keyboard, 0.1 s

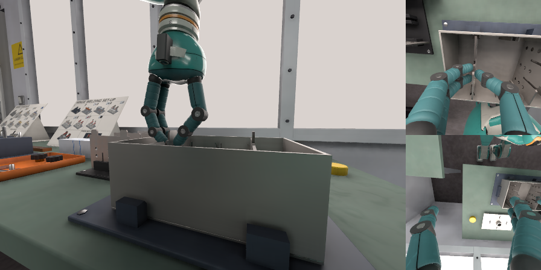R 254 -178 86, 0 100 0, -98 0 19, 126, tips 0 -75 146, 12 74 147, -12 74 147. L -48 21 216, -8 100 1, 95 8 -32, 2, tips 0 11 145, 12 -8 146, -12 -8 146. Base. Head 11 4. Camera 116, 0 8 100, 100 0 0

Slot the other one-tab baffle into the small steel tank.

L> a1 r12 w2 e1 z12 thumb 0 2 0 index 0 -3 0 middle 0 -3 0
